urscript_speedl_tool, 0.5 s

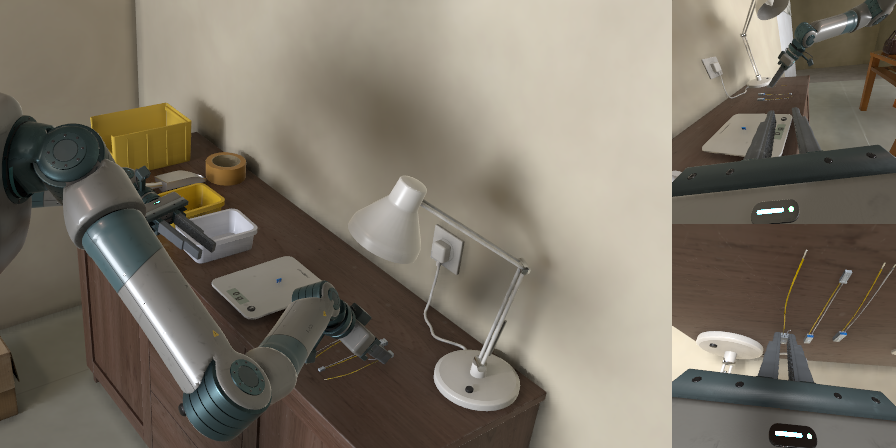R 174 1076 1367, 54 72 43, -58 -5 82, 12. L -207 998 1589, 77 21 -60, -61 0 -79, 30. Camera 1114, 4 50 87, 100 -8 0

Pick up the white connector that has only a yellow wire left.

speedl(in_tool([0.058, 0.177, -0.092, -0.20, 0.28, 0.59]), a=5) # right
rq_move(255) # right
speedl(in_tool([0.000, 0.000, 0.000, 0.00, 0.00, 0.00]), a=5) # left
rq_move(195) # left
